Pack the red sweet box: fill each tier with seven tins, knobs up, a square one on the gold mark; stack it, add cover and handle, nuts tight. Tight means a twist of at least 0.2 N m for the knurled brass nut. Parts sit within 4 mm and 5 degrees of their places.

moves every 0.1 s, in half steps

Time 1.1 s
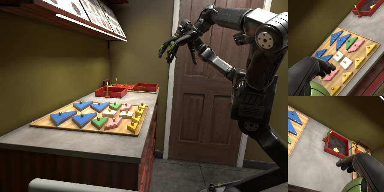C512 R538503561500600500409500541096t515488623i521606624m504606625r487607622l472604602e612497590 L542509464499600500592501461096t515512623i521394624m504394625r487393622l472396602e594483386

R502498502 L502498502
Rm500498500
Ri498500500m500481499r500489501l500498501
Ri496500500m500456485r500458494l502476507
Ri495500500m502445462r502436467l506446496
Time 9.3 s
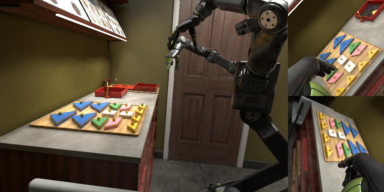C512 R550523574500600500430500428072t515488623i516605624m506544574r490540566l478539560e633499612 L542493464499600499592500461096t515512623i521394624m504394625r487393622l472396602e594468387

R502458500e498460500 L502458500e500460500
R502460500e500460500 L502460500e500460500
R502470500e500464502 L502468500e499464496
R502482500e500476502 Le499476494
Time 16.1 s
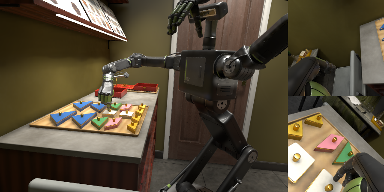C512 R454575487500600500502500400016t515525624i515568625m506543575r490540566l479539559e485513576 L530484405500600499592500538096t515512623i521394624m504394625r487393622l472396602e622459388

R502510502
R502510502
R502510502
R502508500
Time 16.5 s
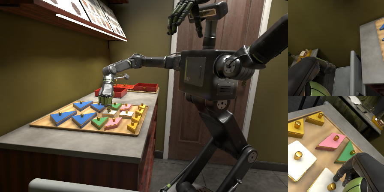C512 R454577487500600500502500400016t515525624i515568625m506543575r490540566l479539559e485515576 L530484405500600499592500538096t515512623i521394624m504394625r487393622l472396602e622459388

hold
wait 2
Rt500505500i500496500
hold
Ri500496500
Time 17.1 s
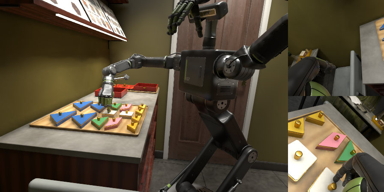C512 R454578487500600500502500400013t515527624i515566625m506543574r490540566l479539559e485515576 L530484405500600499592500538096t515512623i521394624m504394625r487393622l472396602e622459388

Rt500504500i500496500
Ri500496500
Rt500503500i500496500
Rt500504500i500495500
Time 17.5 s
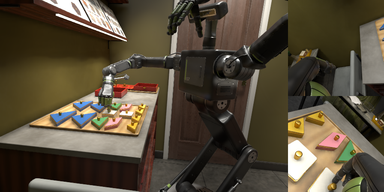C512 R454577487500600500502500400005t515532624i515561625m506543574r490540566l479539559e485515576 L530484405500600499592500538096t515512623i521394624m504394625r487393622l472396602e622459388

R502500502t500504500i500495500
Rt500504500i501495500
Rt501503499i501497499
Rt501508497i501492497m500500498r500500498l500500498
Rt501513495i502487494m500500497r500500497l501500497
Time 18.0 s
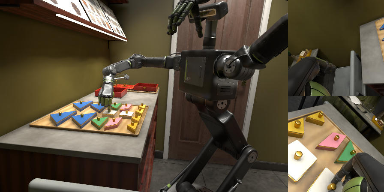C512 R454577487500600499502499400002t515534625i516559626m506543574r490540566l479539559e485515576 L530484405500600499592500538096t515512623i521394624m504394625r487393622l472396602e622459388

Rt501514495i502487495
Ri502487495m500500497r500500497l501501497
Rm500500497r500500497
Rm500500497l500500498
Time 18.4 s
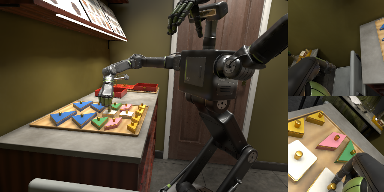C512 R454578487500600500502500400001t515535624i516558625m506544569r490540561l479540555e485515576 L530484405500600499592500538096t515512623i521394624m504394625r487393622l472396602e622459388

Rm500500497r500500497l500500498
R502496502
R502486502m500500497r500501497l500501498
R502474502500502502500
R503456504m500500497r500501498l500501498
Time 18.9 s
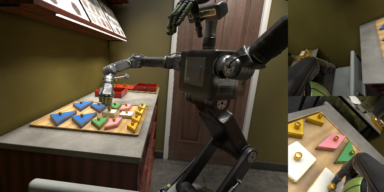C512 R454575487500600500502500400001t515535624i516558625m507544566r490541558l478541553e485514577 L530484405500600499592500538096t515512623i521394624m504394625r487393622l472396602e622459388

R504442511500504500500
R508434531500514500500m500501497r500501498l500501499
R512432553500526500500
R514438567500532500500e543468565
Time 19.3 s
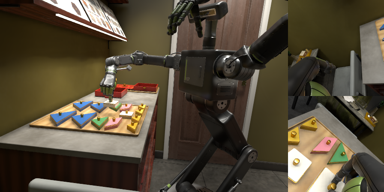C512 R455563493499600500491500400001t515535624i516558625m507545563r490542556l478542551e490509584 L530484405500600499592500538096t515512623i521394624m504394625r487393622l472396602e622459388

R515446572500536500500
R516464574500536500500
R516482574500536498500
R513492573500536498500
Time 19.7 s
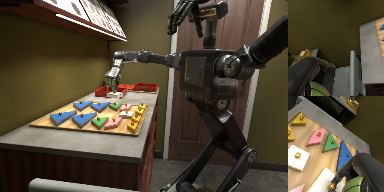C512 R458555509499600500465499406001t515535624i516558625m507545563r490542556l478542551e501506599 L530484405500600499592500538096t515512623i521394624m504394625r487393622l472396602e622459387

R511496571500536500500
R511498571502536500500
R509498574502538500500
R507496574500538500500
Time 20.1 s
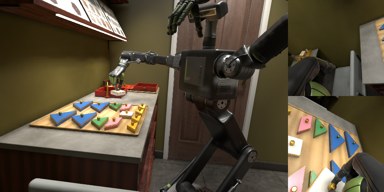C512 R460555525499600500440500420001t515535624i516558625m507545563r490542556l478542551e514509609 L530484405500600499592500538096t515512623i521394624m504394625r487393622l472396602e622459387

R506498574500536500500
R503498573500536500500
R503498573502536500500
R503496571502536500500
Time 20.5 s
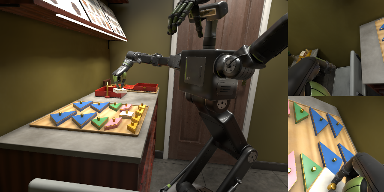C512 R461555541499600500421499439001t515535624i516558625m507545563r490542556l478542551e527513616 L530484405500600499592501538096t515512623i521394624m504394625r487393622l472396602e622459387

R501496571500536500500e550520517
R499498571500536500500e550522515
R499498571502536500500e543518512
R497496570502536500500e538512509
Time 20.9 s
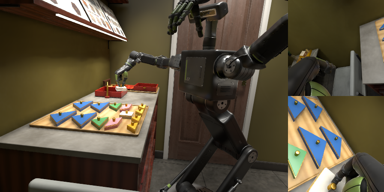C512 R461554557499600500407499463001t515535624i516558625m507545563r490542556l478542551e537517619 L530484405500600499592501538096t515512623i521394624m504394625r487393622l472396602e622459388

R495500572500538500500
R493500572500538500500
R493500572502536500500
R491496571502536500500
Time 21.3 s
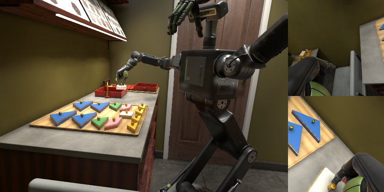C512 R459554573499600500401499490001t515535624i516558625m507545563r490542556l478542551e545519621 L530484405500600499592501538096t515512623i521394624m504394625r487393622l472396602e622458387

R490496569500536500500
R488498569500536500500t502514496r499501500e510508500
R487498572502538500500
R485498572502538500500
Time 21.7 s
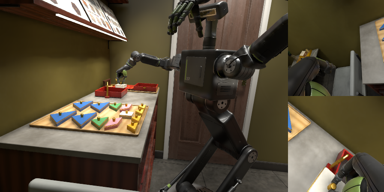C512 R457554588500600500402500517001t515535624i516558625m507545563r490543556l478542551e548520621 L530484405500600499592501538096t515512623i521394624m504394625r487393622l472396602e622459388

R482498570500536500500
R482498570500536500500
R482498570502536500500
R480498571502536500500e487500498
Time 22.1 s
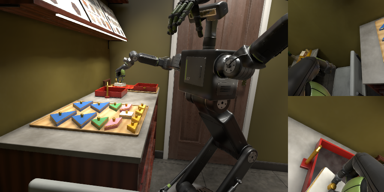C512 R453555605500600500410500543001t515535624i516558625m507545563r490543556l478542551e547518621 L530484406500600499592501538096t515512623i521394624m504394625r487393622l472396602e622459388

R480500569500536502500e483502497
R481510561500534502500
R483522554502528500500
R489528539502520500500
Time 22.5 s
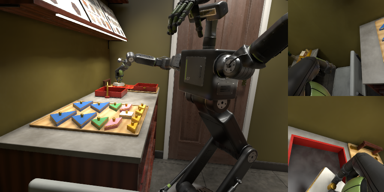C512 R449557619500600500423500564001t515535624i516558625m507545563r490543556l478542551e543518621 L530484406500600499592501538096t515512623i521394624m504394625r487393622l472396602e622459387

R492530522502514500500
R496522509
R499514504500504502500
hold
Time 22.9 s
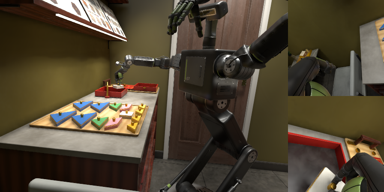C512 R447563622499600500428499569001t515535624i516558625m507545563r490543556l478542551e542517620 L530484405500600499592501538096t515512623i521394624m504394625r487393622l472396602e622459387

hold
R502498498
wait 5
R499496496
hold
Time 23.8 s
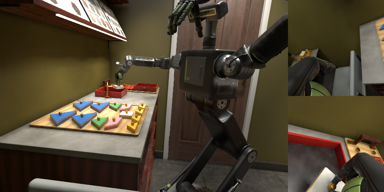C512 R448563622499600500428499569001t515535624i516558625m507545563r490543556l478542551e542517620 L530484405500600499592501538096t515512623i521394624m504394625r487393622l472396602e622459387

hold
hold
R500500498
R498504498502502498500
R496506501502504498500
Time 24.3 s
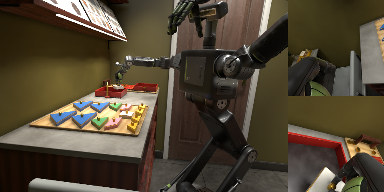C512 R447564622500600500428499570001t515535624i516558625m507545563r490543556l478542551e542517620 L530484406500600499592501538096t515512623i521394624m504394625r487393622l472396602e622459387

R496506503500504498500
R498508502
R500510498
R502508498
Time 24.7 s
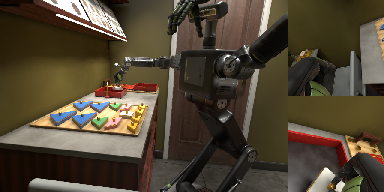C512 R447566623501600500430500571001t515535624i516558625m507545563r490543556l478542551e540517620 L530484405500600499592501538096t515512623i521394624m504394625r487393622l472396602e622459387

R502508498
R500510498
R500510498
R500508498
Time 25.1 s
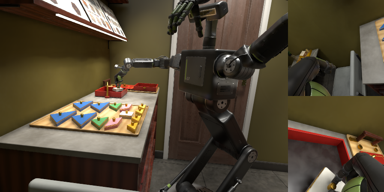C512 R447569623501600500430500571001t515535624i516558625m507545563r490543556l478542551e540517620 L530484405500600499592501538096t515512623i521394624m504394625r487393622l472396602e622459387

R500508498
R502508498
R502508498
R502508500
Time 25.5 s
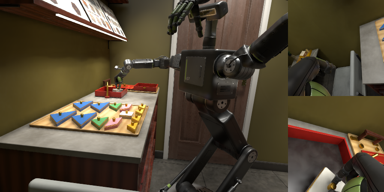C512 R447571623500600500430500571001t515535624i516558625m507545563r490543556l478542551e540517620 L530484405500600499592501538096t515512623i521394624m504394625r487393622l472396602e622459387

R500508500
R500508498
R500508498
R502508498
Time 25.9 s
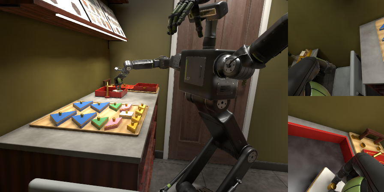C512 R447573623501600500430500571001t515535624i516558625m507545563r490543556l478542551e540516620 L530484405500600499592501538096t515512623i521394624m504394625r487393622l472396602e622459387

R502510498
R500508498
R500504498
R500502498
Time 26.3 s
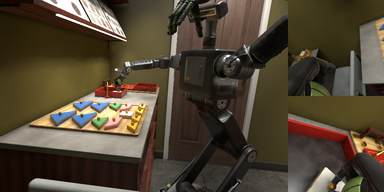C512 R447576623500600500430500571001t515535624i516558625m507545563r490543556l478542551e540516620 L530484405500600499592501538096t515512623i521394624m504394625r487393622l472396602e622459387

hold
R500500498
hold
R502500498
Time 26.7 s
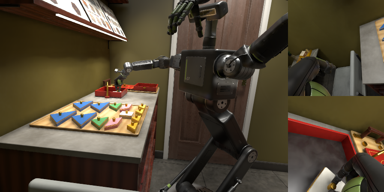C512 R447576623501600500430500571001t515535624i516558625m507545563r490543556l478542551e539516620 L530484405500600499592501538096t515512623i521394624m504394625r487393622l472396602e622459387

R502500498
R500500498
R500500498
R500500498
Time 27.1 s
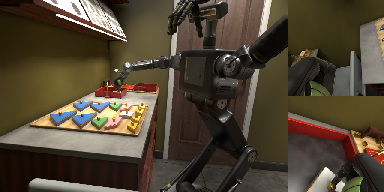C512 R447577623500600500430500571001t515535624i516558625m507545563r490543556l478542551e539516620 L530484405500600499592501538096t515512623i521394624m504394625r487393622l472396602e622459387

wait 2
R502500498t502509497i501492498
Rt500502499i500498499
Rt500498500i500501500
Rt500496500i500503500
Rt500496500i499504500
hold
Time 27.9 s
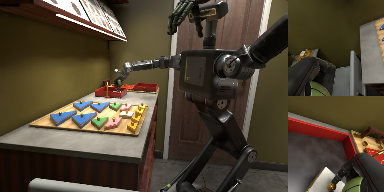C512 R447577623500600500430500571006t515532624i516560625m507545563r490543556l478542551e539516620 L530484405500600499592501538096t515512623i521394624m504394625r487393622l472396602e622458387

Ri499504500
R500500500t500498500
Ri499503500
Ri500503500
Ri500503501
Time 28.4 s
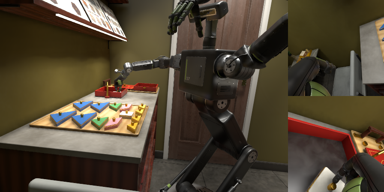C512 R447577623500600500430500571009t515530624i515564624m507545563r490543556l478542551e539516620 L530484405500600499592501538096t515512623i521394624m504394625r487393622l472396602e622458387

Rt500498501
Rt500501500m500499511r501498510l501497508
R500496498t500503500i500500499m500499508r500498507l501498506
R500486498t500501500i500501500r500499505e504508501
R501470494500498502500t500498500i500502500m500500502r500500502l500500502
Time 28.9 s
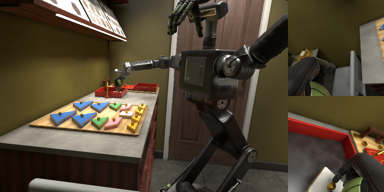C512 R447576623500600500430500571008t515531624i516564624m507544571r490541563l479540557e540517620 L530484405500600499592501538096t515512623i521394624m504394625r487393622l472396602e622459388

R506454487502492502500t500496500i499503501m500500502r500500502
R510446478502486500500l500500502
R518454466500478500500m499500502r500500502l500500501
R522464455500472500500
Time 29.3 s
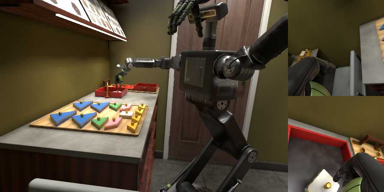C512 R449567618500600501423499563013t515527624i515567625m507543573r490541565l479539559e544518621 L530484405500600499592501538096t515512623i521394624m504394625r487393622l472396602e622459388

R523478449500466500500
R521488447500464498500m500500501e525512502 L500500498
R520494445500464498500
R518496446500464500500
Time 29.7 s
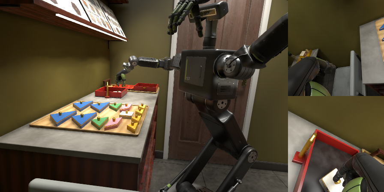C512 R454563608500600501409499542013t515527624i515567626m506543574r490541566l479539559e549519621 L530484406500600499592501538096t515512623i521394624m504394625r487393622l472396602e622458387

R519500448500464500500
R515498448498466500500
R513498447498466500500
R513498449500464500500
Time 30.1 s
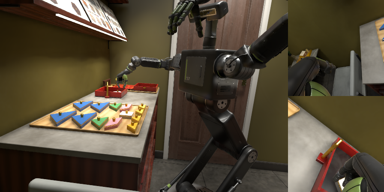C512 R457564596499600501401499517013t515527624i515567626m506543574r490541566l479539559e553520622 L530484405500600499592501538096t515512623i521394624m504394625r487393622l472396602e622458387

R511498449500464498500e502506500
R509498450500464498500
R505498450500464500500
R505500450498464500500
